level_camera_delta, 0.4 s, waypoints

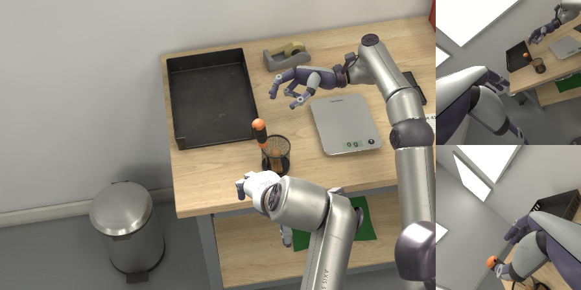R 86 1127 1040, -70 16 -69, -69 6 72, 53, tips 17 16 137, 26 86 138, 5 86 138, -11 31 88. L 28 961 583, 0 100 0, 40 0 -92, 106, tips 17 12 136, 28 -115 137, 6 -116 138, -18 -116 134. Camera 1348, -6 78 62, 100 8 0

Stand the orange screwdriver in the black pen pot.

R501494502500500500501t500499500i500501500r500500500 L500500500
